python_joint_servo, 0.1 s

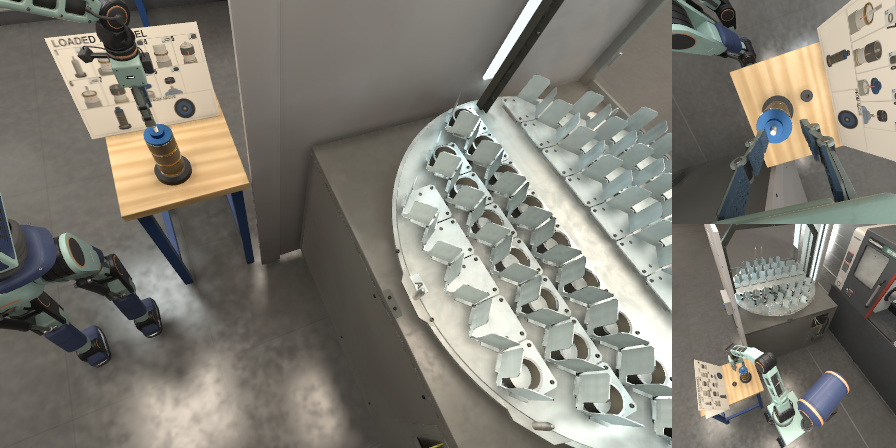R joints 92 31 22 97 -11 55 33, 158 -487 252, 2 2 -100, 99 -17 2, 57. Torso joints 439. Base. Camera -672 -470 1032, 34 -34 -88, -50 -85 14
arm.servo_j([1.614, 0.535, 0.380, 1.696, -0.200, 0.964, 0.573])
arm.gripper.move(0.057)
torso.move(0.439)
base.move(0.000, 0.000, 0.000)

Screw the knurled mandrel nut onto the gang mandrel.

arm.servo_j([1.607, 0.542, 0.413, 1.689, -0.225, 0.967, 0.455])
